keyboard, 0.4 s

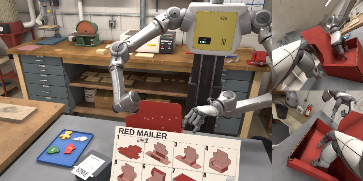R 80 710 931, 0 100 -1, 97 0 -26, 34, tips 13 16 134, 17 84 135, 7 47 80, -11 43 71. L 242 612 867, -53 81 -26, 71 59 38, 44, tips 12 -8 134, 15 -90 135, 6 -47 80, -11 -44 71. Base. Camera 1568, 0 43 90, 100 1 0

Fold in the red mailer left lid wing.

R> x2 index -1 1 1 L> a30 r2 w3 q15 z3 index 1 -2 0
